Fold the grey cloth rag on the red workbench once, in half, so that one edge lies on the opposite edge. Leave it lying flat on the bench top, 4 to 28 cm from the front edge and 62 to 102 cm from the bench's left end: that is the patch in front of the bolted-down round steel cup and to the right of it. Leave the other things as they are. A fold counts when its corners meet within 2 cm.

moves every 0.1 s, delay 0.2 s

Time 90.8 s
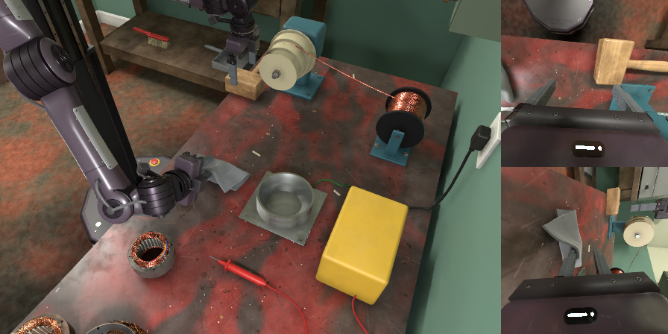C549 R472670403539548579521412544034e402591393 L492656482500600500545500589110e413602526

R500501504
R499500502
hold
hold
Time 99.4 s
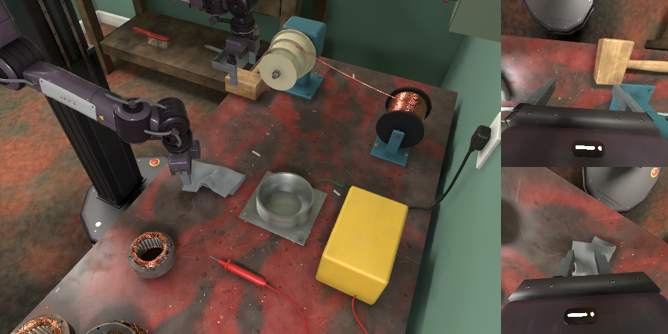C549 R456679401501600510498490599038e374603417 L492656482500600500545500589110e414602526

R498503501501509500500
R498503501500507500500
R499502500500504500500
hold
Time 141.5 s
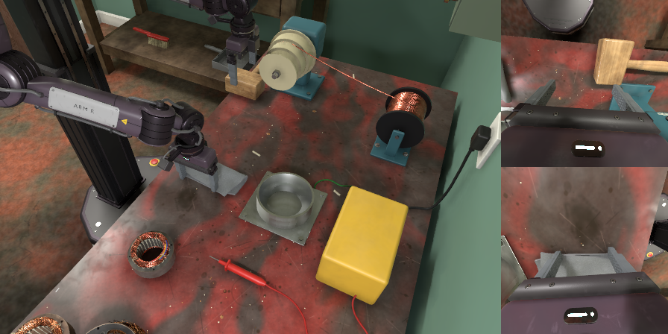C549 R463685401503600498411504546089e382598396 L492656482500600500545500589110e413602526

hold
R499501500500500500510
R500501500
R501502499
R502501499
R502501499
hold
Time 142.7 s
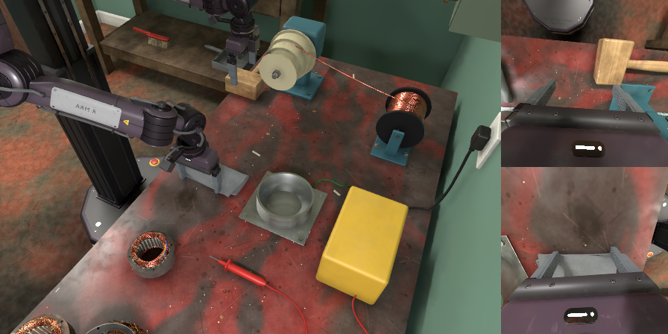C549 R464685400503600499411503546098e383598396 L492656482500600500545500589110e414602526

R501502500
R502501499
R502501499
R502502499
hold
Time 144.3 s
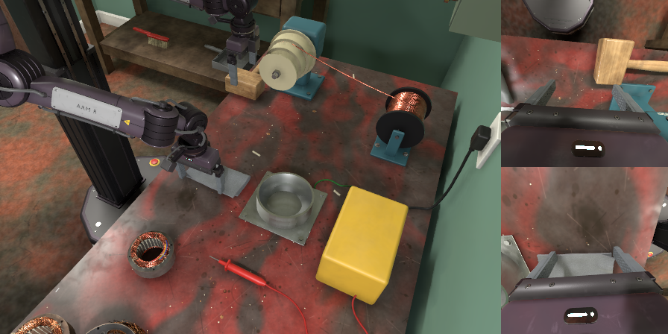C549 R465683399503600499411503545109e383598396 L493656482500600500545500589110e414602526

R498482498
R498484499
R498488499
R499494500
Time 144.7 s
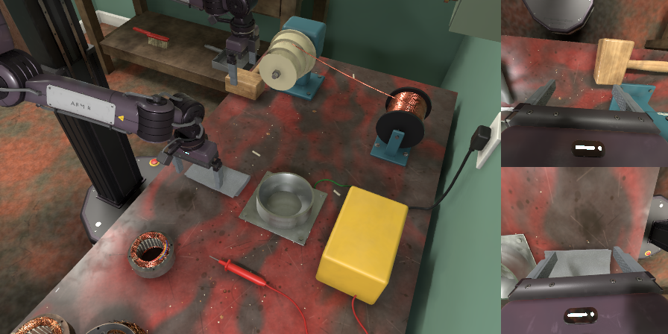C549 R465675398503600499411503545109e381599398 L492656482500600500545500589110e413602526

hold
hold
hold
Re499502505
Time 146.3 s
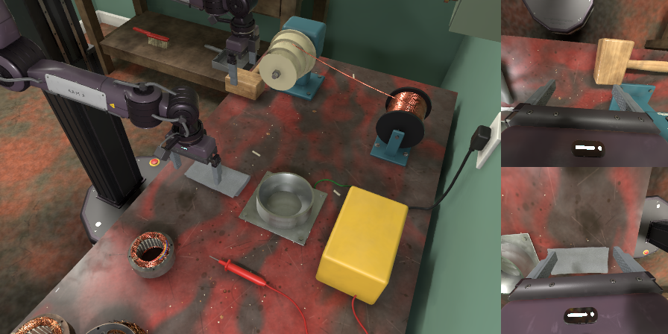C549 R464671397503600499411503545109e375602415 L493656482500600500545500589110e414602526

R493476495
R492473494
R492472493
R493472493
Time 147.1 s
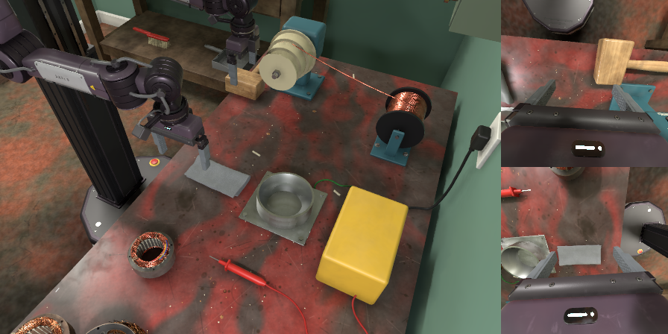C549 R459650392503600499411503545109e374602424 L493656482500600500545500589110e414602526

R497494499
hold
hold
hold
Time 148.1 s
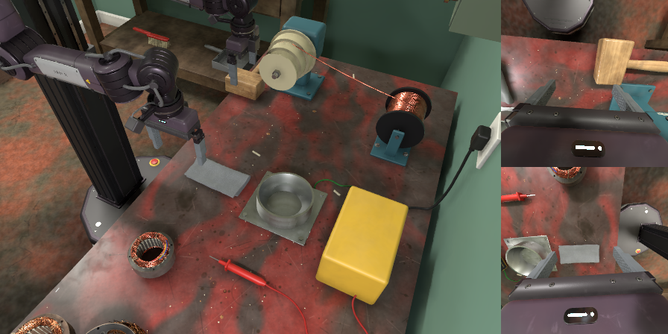C549 R458647391503600499411503546109e374602425 L493656482500600500545500589110e414602526

hold
hold
hold
hold
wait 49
done
